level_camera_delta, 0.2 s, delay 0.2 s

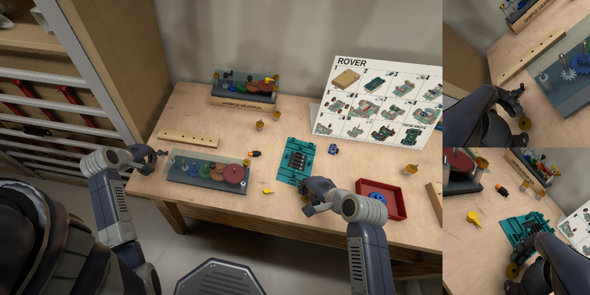R 283 668 260, 0 100 0, -14 0 99, 34, tips 15 22 125, 24 71 125, 6 71 125, -10 41 66, -21 39 59. L -259 652 371, 0 100 0, -21 0 -98, 34, tips 15 -23 125, 24 -71 125, 6 -72 126, -10 -40 66, -21 -39 60. Base. Head 12 55. Camera 685, 0 82 57, 100 0 0

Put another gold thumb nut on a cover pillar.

R500502499500500500495t500505500i500497500m500497500r500500500l500500500 L500500500500500500501t500500500i500500500m500500500l500500500 E500500
